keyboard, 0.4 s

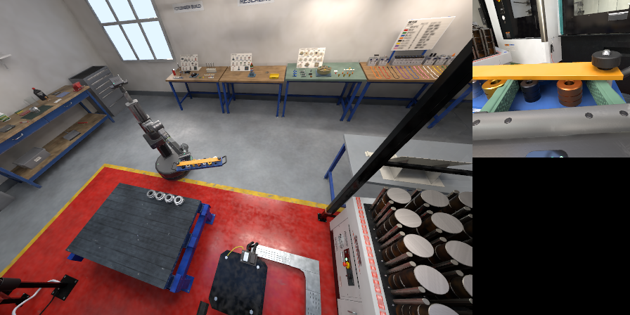R -591 1108 883, 32 -3 -95, -95 0 -32, 97. Base. Camera 1317, -9 77 63, 99 11 0

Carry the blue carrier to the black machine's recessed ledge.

> d1 s1 z5 B -25 -40 0.0
